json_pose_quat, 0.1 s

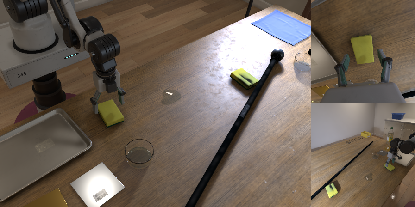R 539 45 53, 0 0 -100, 17 99 0, 88. Base. Camera 1187 -327 829, -51 47 -72, 64 77 6
{"arm": {"position": [0.539, 0.045, 0.053], "rotation": [0.000, 0.085, 0.996, 0.000], "gripper": 0.088}, "base": [0.000, 0.000, 0.000]}

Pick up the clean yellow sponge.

{"arm": {"position": [0.540, 0.045, 0.022], "rotation": [-0.001, 0.085, 0.996, 0.000]}}
